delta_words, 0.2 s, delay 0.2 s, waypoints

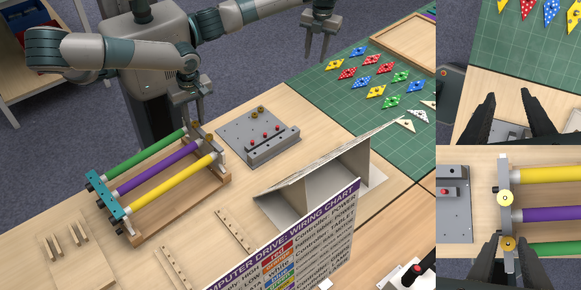R -125 876 843, 0 100 0, -89 0 -45, 34. L 303 843 1122, 0 100 0, 86 0 -51, 45. Base. Camera 1902, -4 76 65, 100 6 0

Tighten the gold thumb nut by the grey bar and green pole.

R right 1 ccw 34 L right 0 tipnear 1 B500500500
